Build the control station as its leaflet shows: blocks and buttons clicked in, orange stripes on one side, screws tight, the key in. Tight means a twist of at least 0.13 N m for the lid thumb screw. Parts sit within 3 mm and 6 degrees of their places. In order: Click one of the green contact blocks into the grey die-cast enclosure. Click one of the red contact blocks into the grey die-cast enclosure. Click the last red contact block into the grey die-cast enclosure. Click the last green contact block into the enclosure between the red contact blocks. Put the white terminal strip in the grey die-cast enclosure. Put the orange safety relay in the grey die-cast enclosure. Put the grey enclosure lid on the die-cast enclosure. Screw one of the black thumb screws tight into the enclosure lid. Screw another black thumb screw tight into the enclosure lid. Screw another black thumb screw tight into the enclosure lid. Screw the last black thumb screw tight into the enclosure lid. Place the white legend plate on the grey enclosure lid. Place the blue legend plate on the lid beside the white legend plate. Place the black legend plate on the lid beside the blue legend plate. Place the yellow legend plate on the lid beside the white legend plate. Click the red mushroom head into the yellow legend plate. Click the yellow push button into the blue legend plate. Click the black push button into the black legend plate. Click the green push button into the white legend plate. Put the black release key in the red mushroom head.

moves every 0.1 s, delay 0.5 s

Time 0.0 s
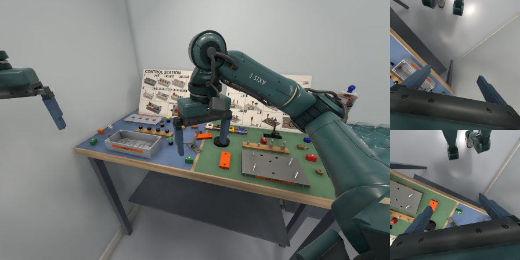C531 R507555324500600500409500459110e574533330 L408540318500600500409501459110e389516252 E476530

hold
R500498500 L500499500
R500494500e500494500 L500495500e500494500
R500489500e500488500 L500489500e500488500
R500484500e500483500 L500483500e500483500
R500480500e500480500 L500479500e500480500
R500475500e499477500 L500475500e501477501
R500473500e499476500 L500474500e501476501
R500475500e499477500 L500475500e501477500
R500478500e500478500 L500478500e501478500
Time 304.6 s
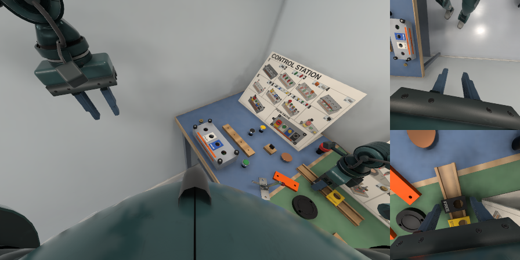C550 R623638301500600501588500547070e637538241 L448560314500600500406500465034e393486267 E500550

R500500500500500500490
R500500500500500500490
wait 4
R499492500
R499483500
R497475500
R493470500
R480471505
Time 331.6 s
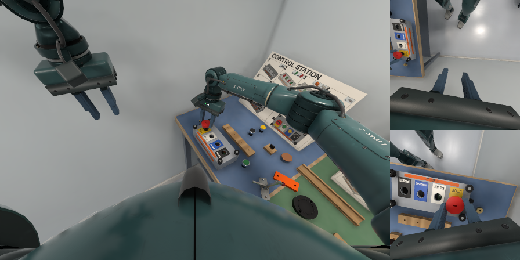C550 R514619359489598486420500560039e569555311 L448560314500600500406500465034e393486266 E500550

R500501499
hold
hold
R500501499499500500517
hold
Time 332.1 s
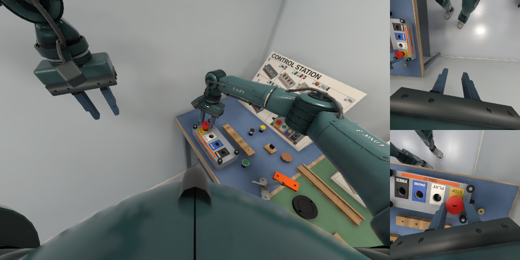C550 R514621359489598486420499560039e569556311 L448560314500600500406500465034e393486267 E500550

hold
hold
R500496500
R499489500
R504483500501500500500
R513480500
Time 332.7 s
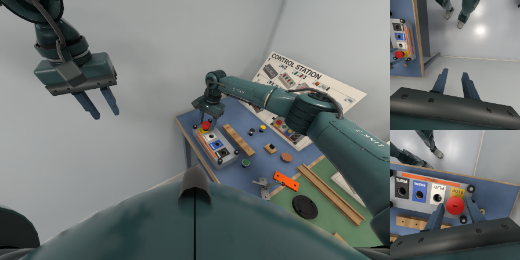C550 R514622359489598486420500560055e569556311 L448560314500600500406500465034e393486266 E500550

R516484501501500499500
hold
R502499500
R500500500
hold
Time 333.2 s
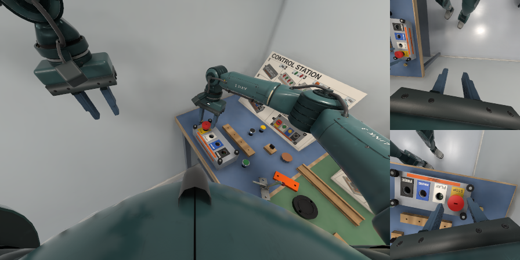C550 R515616359489598486420500560056e570554311 L448560314500600500406500465034e393486266 E500550

R511499501500499500490
R530499504501498499500
R548501507502498498500
R557505508503497498500
R560507508504497498500
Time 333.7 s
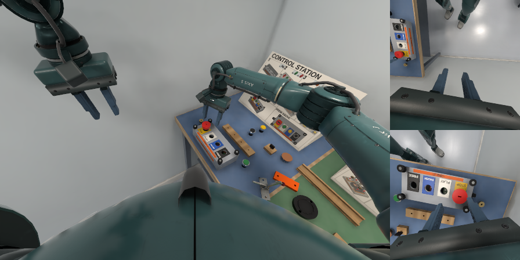C550 R518613359490599487420500560056e574552311 L448560314500600500406500465034e393486266 E500550

R560506509504497497500
R558504508503497497500
R556504507503497498500
R554505505503497498500
R551506504503497498500
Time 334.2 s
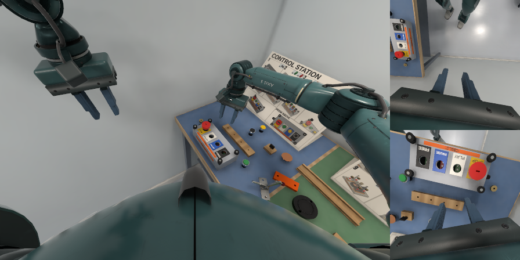C550 R539615362493599490418500557046e585551308 L448560314500600500406500465034e393486266 E500550

R545507504503498498500
R538508504502499498500
R528510504502499499500
R518514502501499499500
R510515501501499499500
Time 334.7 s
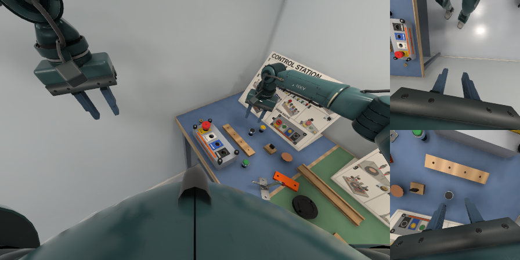C550 R570617366497600496415500552046e600550301 L448560314500600500406500465034e393486266 E500550

R504514501
R501510501
hold
R499501500
hold
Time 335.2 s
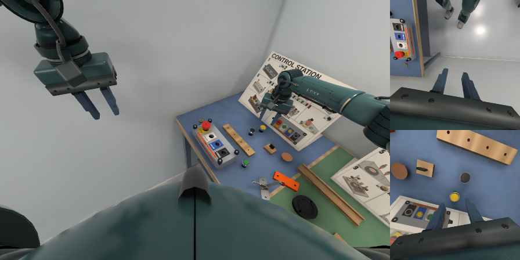C550 R586623368500600499413500550046e605552297 L448560314500600500406500465034e393486267 E500550

hold
hold
hold
hold
R499505499
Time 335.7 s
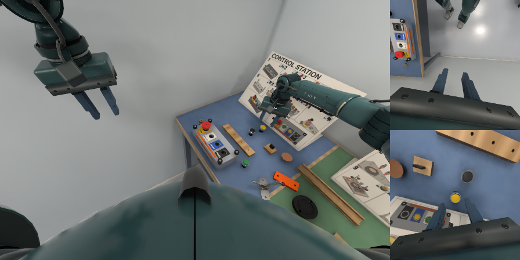C550 R587626368500600500413500550046e604554298 L448560314500600500406500465034e393486267 E500550

R498511499
R498516499
R499516500
R500513500
R500509500
R500505500
R500502500
hold
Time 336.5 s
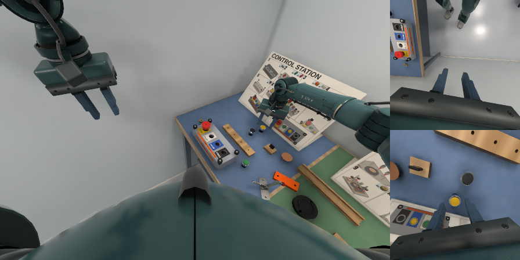C550 R586631368500600500413500550046e603555298 L448560314500600500406500465034e393486267 E500550

hold
R501500500500500500460
R500500500500500500460
R500499500500500500460
hold
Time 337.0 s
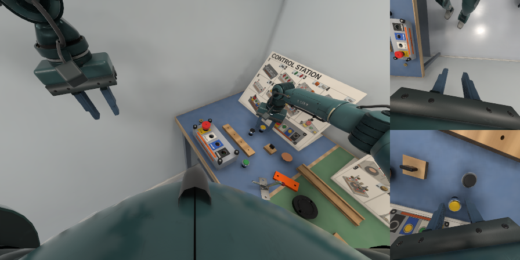C550 R586635368500600500413500550046e602557298 L448560314500600500406500465034e393486266 E500550

hold
R500500500
hold
hold
R500493500
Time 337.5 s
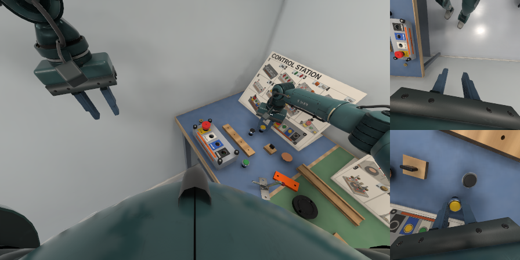C550 R586635368500600500413500550028e602557298 L448560314500600500406500465034e393486266 E500550

R499484500
R498474500500498500500
R495469498500496500500
R486466494500493500500
R474468488499490500500
R461477482499486500500
R450488477499484501500
R446495474500483501500
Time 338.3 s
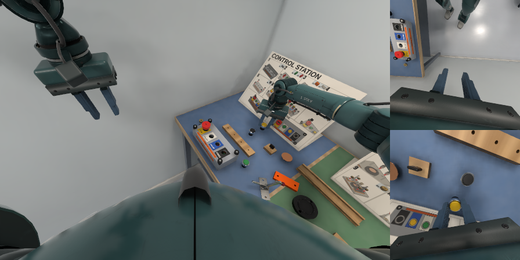C550 R585629368500600500413500549028e604555298 L448560314500600500406500465034e393486266 E500550

R445498473500482500500
R445500474499482500500e487498510
R448500477499484500500e483499512
R453498479500486501500
R458499480500488501500
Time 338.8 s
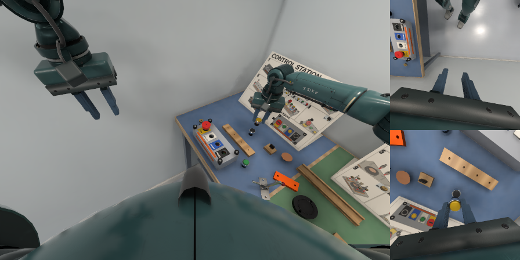C550 R569615360500600500404500529028e607549297 L448560314500600500406500465034e393486267 E500550

R463500482500490500500
R468502485500492500500
R476506489499494500500
R483510491499496500500
R491511496500498500500
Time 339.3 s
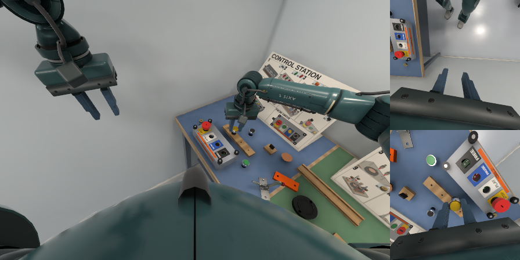C550 R541614347500600500400500498028e600550301 L448560314500600500406500465034e393486267 E500550

R496511499
R499507500500499501500
hold
R501500501
hold
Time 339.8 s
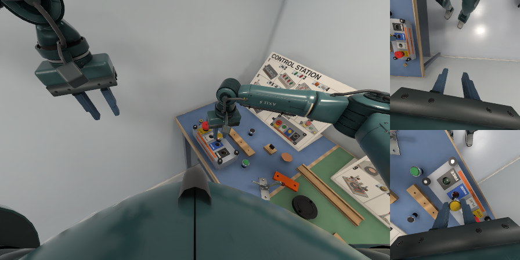C550 R527616339500600499401500485028e592552305 L448560314500600500406500465034e393486267 E500550

hold
hold
hold
R501500499
R503501498501500499500
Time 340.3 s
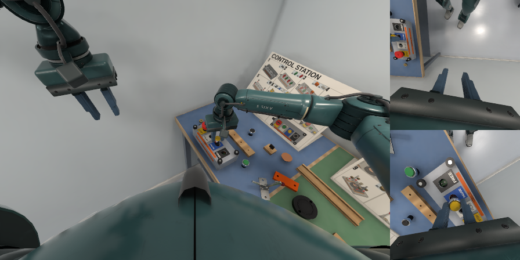C550 R525620339499600499401499483028e591554305 L448560314500600500406500465034e393486267 E500550

R504503498
R502505498
R501506499
R500506500
R499505500
R499506499
R499508499
R500511499
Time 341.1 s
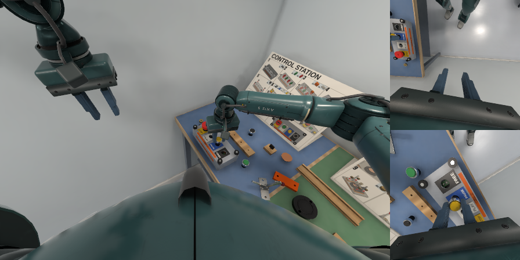C550 R526621338500600500401500483028e592554305 L448560314500600500406500465034e393486267 E500550

R500513499499500501500
R500501501500500500500
R500500500499500500500
hold
hold
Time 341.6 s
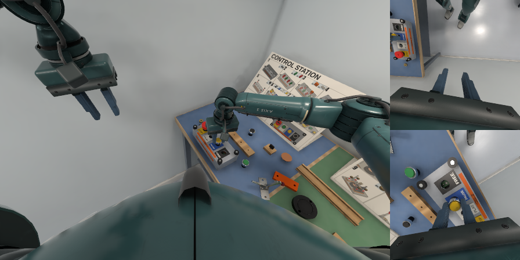C550 R526622339501600501401501483028e592555305 L448560315500600500406500465034e393486267 E500550

hold
hold
R500499499500500501500
R501498499
R500498499500500501500
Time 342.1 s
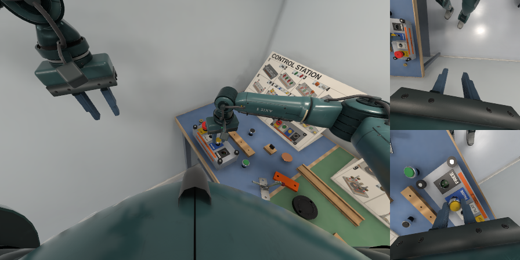C550 R526622338501600500401501484028e592554305 L448560314500600500406500465034e393486266 E500550

R500499500
hold
hold
hold
R500500501
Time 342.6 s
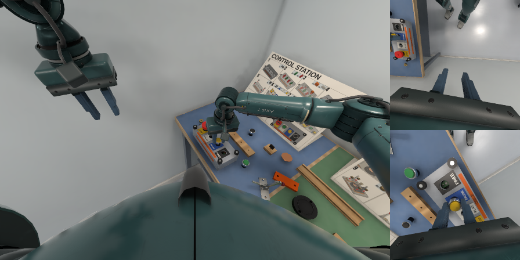C550 R526622338500600500401500484028e592554305 L448560314500600500406500465034e393486267 E500550

R499501502
R498502502
R498504501
R499505500
R501505500
R501505500
R500505501
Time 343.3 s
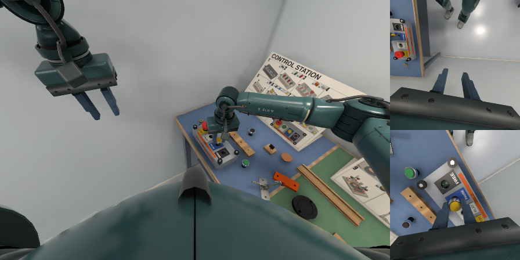C550 R526622338499600500401499484028e592555305 L448560314500600500406500465034e393486267 E500550

R500505501
R500505501
R500505501500500500500
R500505501
hold
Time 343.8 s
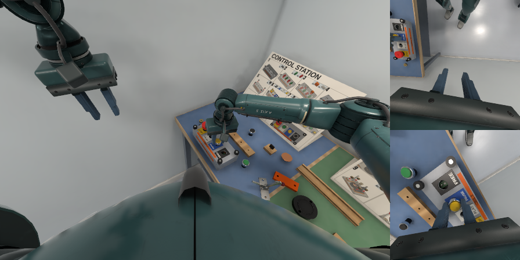C550 R526624338499600500401499484028e592556305 L448560314500600500406500465034e393486267 E500550

R500502500
R500500501
hold
hold
R500500501500500500518
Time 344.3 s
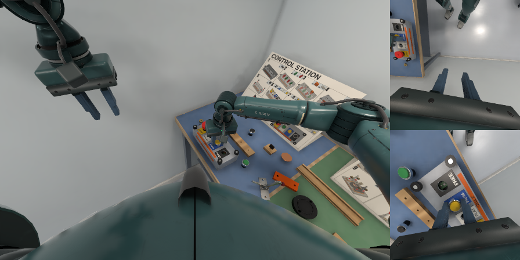C550 R526626339499600499401499484028e591557305 L448560315500600500406500465034e393486267 E500550

hold
hold
hold
R500500499
hold
R500496500
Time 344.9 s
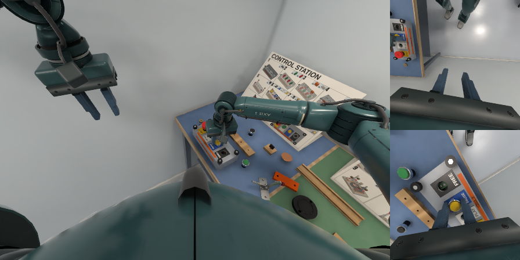C550 R526627338499600499401499484028e591557305 L448560314500600500406500465034e393486267 E500550

R501488500
R505480502
R512477506500501499500
R524482513500502499500
R537490521500503500500
R547498525499505500500
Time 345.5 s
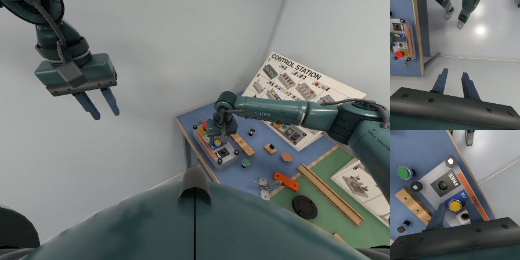C550 R526626338499600499401499484046e591556304 L448560314500600500406500465034e393486267 E500550

R553501529500506500500
R553502528500506500500
R550503526500505500500
R542505521500504500500
R536507518500504500500
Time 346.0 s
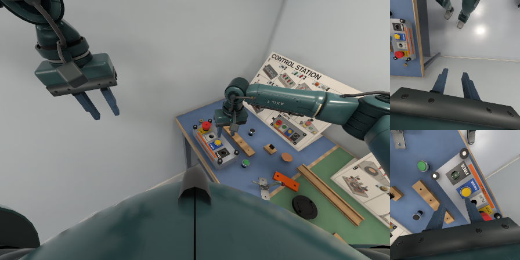C550 R536617344500600500401500487046e598551303 L448560314500600500406500465034e393486267 E500550

R529510514
R521514511501502499500
R512516507
R504515503
R500511501
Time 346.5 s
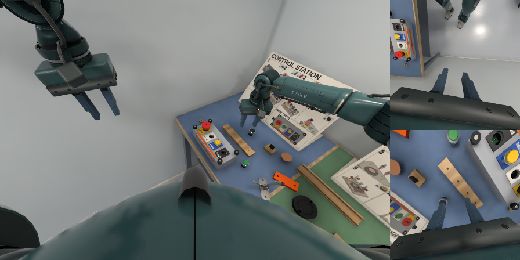C550 R562618358499600499400499496046e605550298 L448560314500600500406500465034e393486267 E500550

hold
hold
hold
hold
hold
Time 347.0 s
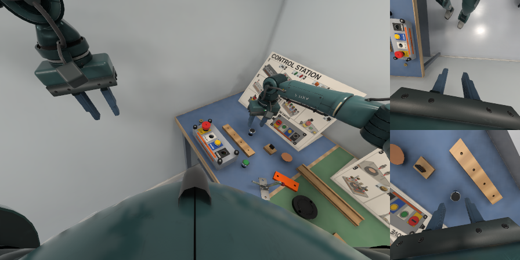C550 R572625363500600499400500500046e604553298 L448560314500600500406500465034e393486267 E500550

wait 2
R499506498
R499512497500501501500
R499517497
R499518498
R499515499
R499510500
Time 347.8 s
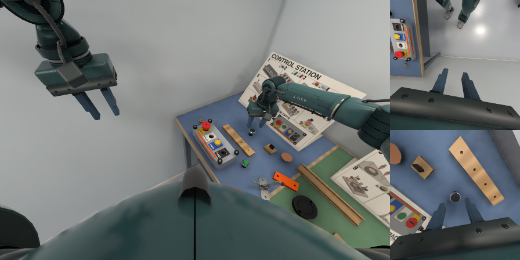C550 R572626363500600500400500500046e604553298 L448560314500600500406500465034e393486267 E500550

R499505500
R500502500
hold
hold
R500500500500500500460
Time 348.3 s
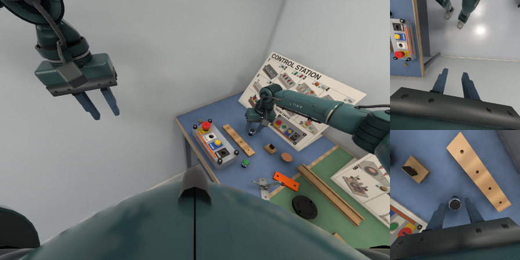C550 R571634362499600499400499501046e603557298 L448560314500600500406500465034e393486267 E500550

R500500500500500500460
R500500500500500500460
R500500500500500500467
hold
hold
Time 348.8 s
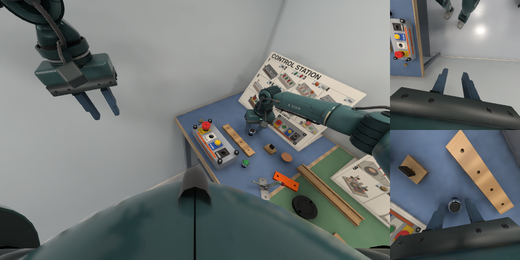C550 R571636362499600500400499500046e602558298 L448560314500600500406500465034e393486267 E500550

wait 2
R499492500
R499483500
R498473499500499500500
R496467497
R487464490500498500500
R477466480500497500500
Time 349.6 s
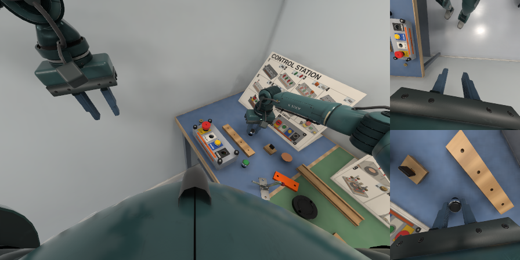C550 R571636362499600499400499500028e602558298 L448560314500600500406500465034e393486267 E500550

R466475470499496499500
R458486464499495500500
R455493462500495500500
R457495464500495500500
R460497466499495500500
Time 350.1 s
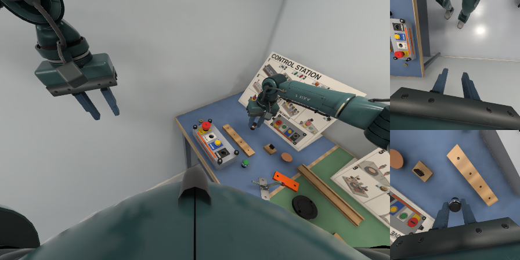C550 R568621360499600500400499499028e606551297 L448560314500600500406500465034e393486267 E500550

R465499467499496500500
R470502471499497500500
R474505477500498501500
R481511485500498501500
R489515492
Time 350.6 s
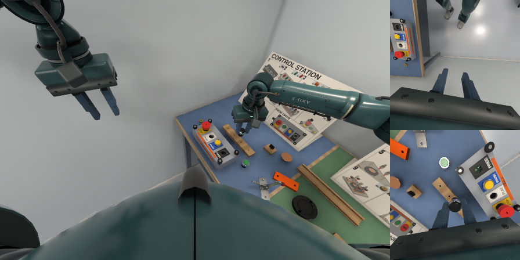C550 R550613344500600501400500491028e607549297 L448560314500600500406500465034e393486267 E500550

R497516498
R500514500
R500508501
R500502501
hold
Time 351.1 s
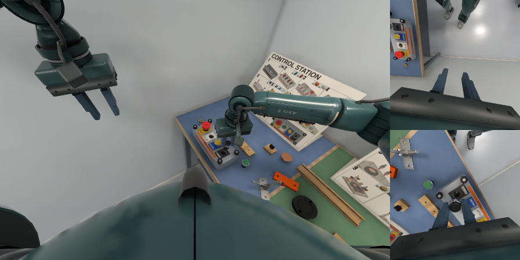C550 R533614328500600500401500485028e602552300 L448560314500600500406500465034e393486267 E500550

hold
hold
hold
hold
hold
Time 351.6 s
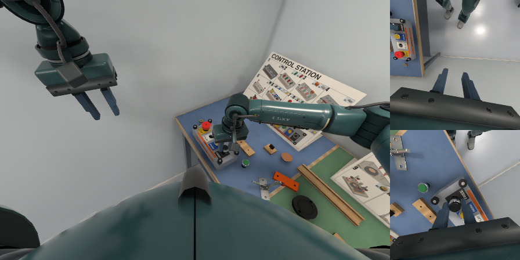C550 R531621327500600500401500484028e600555300 L448560314500600500406500465034e393486267 E500550

hold
R500501499
R500503499
R500505499
R499505500
R499505500
R500505500
R501506500
R500507500
R500506500
R500505499
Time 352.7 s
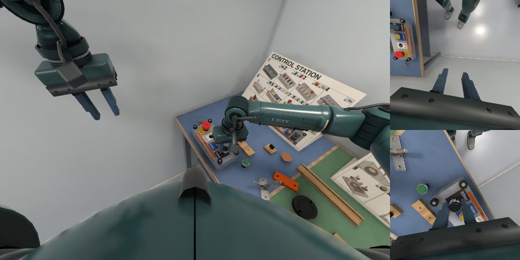C550 R531622327500600500401500484028e600556300 L448560314500600500406500465034e393486267 E500550

R500505500
R500505500
R500504500
R501501499
hold
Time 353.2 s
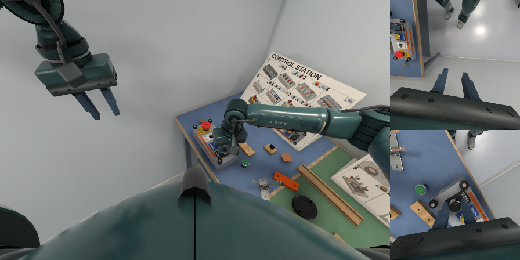C550 R532625327500600500401500484028e600557299 L448560314500600500406500465034e393486267 E500550

R500500499
hold
hold
R500500499500500499518
hold
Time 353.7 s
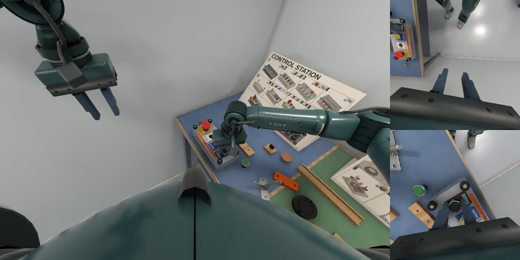C550 R532627327499600500401499484028e600558299 L448560314500600500406500465034e393486267 E500550

hold
hold
R500495501e501495501
R500487501e502490502
R504480499500498500500
R511476496500494500500
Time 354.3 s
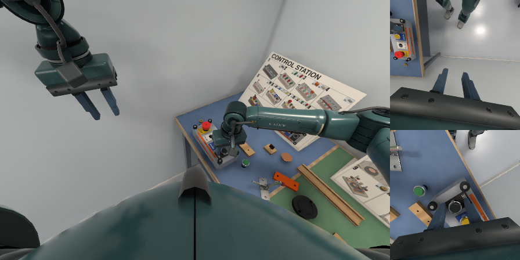C550 R532627327500600500401500484046e600558299 L448560314500600500406500465034e393486267 E500550

R522481493500490500500
R535492489499486500500
R540502488499484500500
R538507488500484500500
R529511490500487500500
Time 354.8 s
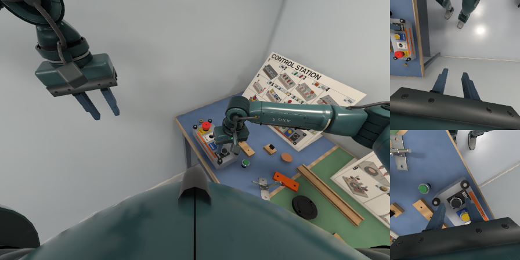C550 R533621327500600500402500482046e601554300 L448560314500600500406500465034e393486267 E500550

R519515494500491500500
R509517497500494500500
R503515499
R500510500
R500505500
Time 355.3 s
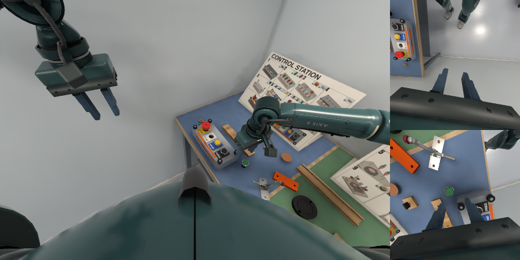C550 R551619321500600500410500457046e615550289 L448560314500600500406500465034e393486267 E500550

hold
hold
hold
hold
hold
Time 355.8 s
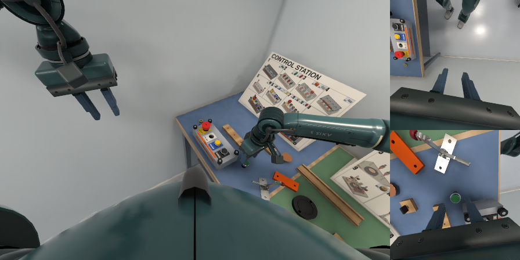C550 R555626320500600500413500450046e618552285 L448560314500600500406500465034e393486267 E500550

hold
R500506499
R499512498
R499516498
R500517499
R500514500
R499510501
R499505501
hold
